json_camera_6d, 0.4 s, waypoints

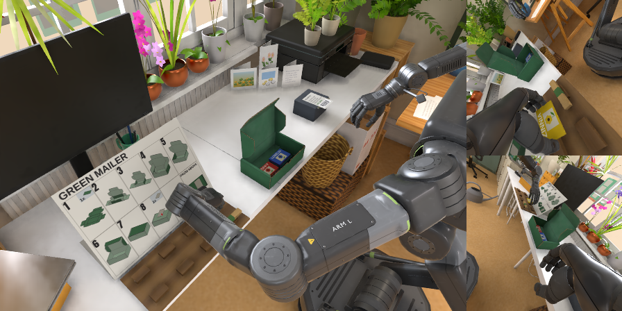R 481 -117 1165, -15 73 66, -98 0 -22, 31, tips 15 24 124, 21 70 126, 4 70 125, -13 71 122, -28 72 109. L -78 186 982, -18 61 77, -66 51 -55, 71, tips 15 -2 125, 21 -88 125, 4 -89 125, -12 -88 122, -28 -85 109. Base. Camera 1609, -2 -72 -69
{"right": {"position": [0.481, -0.117, 1.165], "rotation": [0.163, 0.681, -0.714, -0.976, 0.003, -0.219], "gripper": 0.031, "thumb": [0.015, 0.024, 0.124], "index": [0.021, 0.070, 0.126], "middle": [0.004, 0.070, 0.125], "ring": [-0.013, 0.071, 0.122], "little": [-0.028, 0.072, 0.109]}, "left": {"position": [-0.078, 0.186, 0.982], "rotation": [0.728, 0.612, -0.309, -0.661, 0.506, -0.554], "gripper": 0.071, "thumb": [0.015, -0.002, 0.125], "index": [0.021, -0.088, 0.125], "middle": [0.004, -0.089, 0.125], "ring": [-0.012, -0.088, 0.122], "little": [-0.028, -0.085, 0.109]}, "base": [0.000, 0.000, 0.000]}

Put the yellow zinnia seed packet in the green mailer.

{"right": {"position": [0.481, -0.117, 1.165], "rotation": [0.163, 0.682, -0.714, -0.976, 0.003, -0.220], "gripper": 0.031, "thumb": [0.015, 0.025, 0.124], "index": [0.021, 0.070, 0.126], "middle": [0.004, 0.070, 0.125], "ring": [-0.013, 0.071, 0.122], "little": [-0.028, 0.073, 0.109]}, "left": {"position": [-0.054, 0.165, 0.983], "rotation": [0.895, 0.394, -0.207, -0.427, 0.629, -0.650], "gripper": 0.056, "thumb": [0.016, -0.016, 0.125], "index": [0.021, -0.080, 0.125], "middle": [0.004, -0.085, 0.125], "ring": [-0.012, -0.087, 0.122], "little": [-0.028, -0.085, 0.109]}, "base": [0.000, 0.000, 0.000]}
